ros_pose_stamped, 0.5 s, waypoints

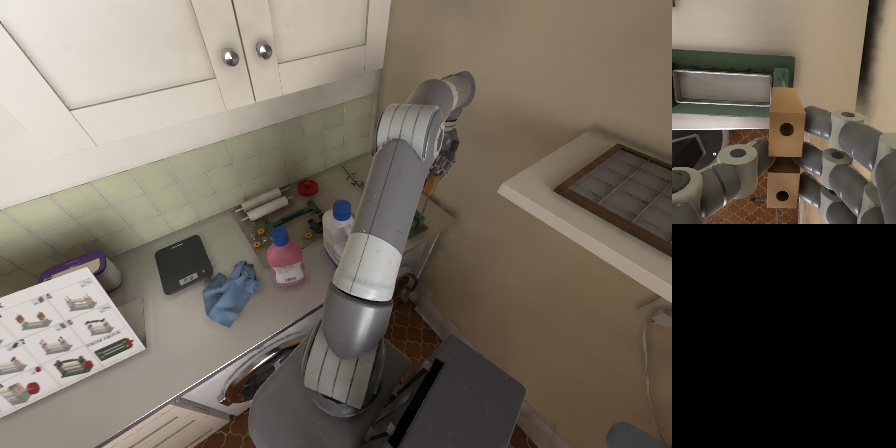R 236 -685 274, -1 -3 -100, -30 -95 3, 13, tips 0 -19 174, 30 20 177, 0 17 177, -30 20 178. Base. Head -49 49. Camera -9 98 861, 43 -49 -76, -75 -66 0
pose: {position: {x: 0.2363, y: -0.6854, z: 0.2736}, orientation: {x: 0.988, y: -0.153, z: -0.002, w: 0.017}}
gripper: {position: 0.0127}
thumb: {thumb_x: 0.0000, thumb_y: -0.0190, thumb_z: 0.1744}
index: {index_x: 0.0303, index_y: 0.0198, index_z: 0.1774}
middle: {middle_x: 0.0000, middle_y: 0.0170, middle_z: 0.1771}
ring: {ring_x: -0.0303, ring_y: 0.0197, ring_z: 0.1776}
base: {forward: 0.0000, left: 0.0000, turn_left: 0.000}
head: {pan: -0.849, tilt: 0.860}

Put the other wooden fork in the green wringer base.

pose: {position: {x: 0.2369, y: -0.6865, z: 0.1967}, orientation: {x: 0.988, y: -0.152, z: -0.002, w: 0.017}}
gripper: {position: 0.0000}
thumb: {thumb_x: 0.0000, thumb_y: 0.0051, thumb_z: 0.1632}
index: {index_x: 0.0303, index_y: 0.0024, index_z: 0.1709}
middle: {middle_x: 0.0000, middle_y: 0.0050, middle_z: 0.1725}
ring: {ring_x: -0.0303, ring_y: 0.0022, ring_z: 0.1710}
head: {pan: -0.847, tilt: 0.861}
